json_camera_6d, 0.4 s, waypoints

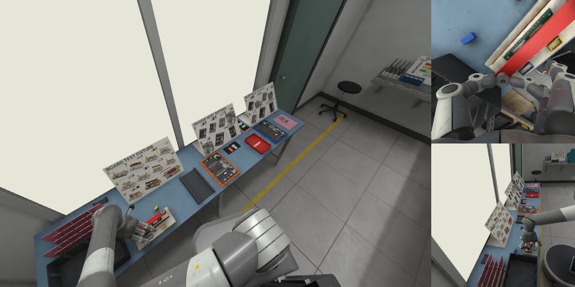R -440 484 861, 2 65 76, 98 13 -13, 22, tips 0 -24 157, 30 95 176, 0 21 159, -30 95 176. Base. Camera 1062, 0 -65 -76
{"arm": {"position": [-0.440, 0.484, 0.861], "rotation": [0.182, -0.746, 0.640, 0.983, 0.126, -0.133], "gripper": 0.022, "thumb": [0.000, -0.024, 0.157], "index": [0.030, 0.095, 0.176], "middle": [0.000, 0.021, 0.159], "ring": [-0.030, 0.095, 0.176]}, "base": [0.000, 0.000, 0.000]}

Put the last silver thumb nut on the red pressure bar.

{"arm": {"position": [-0.440, 0.484, 0.863], "rotation": [0.182, -0.746, 0.641, 0.983, 0.125, -0.134], "gripper": 0.037, "thumb": [0.000, -0.032, 0.158], "index": [0.030, 0.112, 0.167], "middle": [0.000, 0.029, 0.160], "ring": [-0.030, 0.112, 0.167]}, "base": [0.000, 0.000, 0.001]}
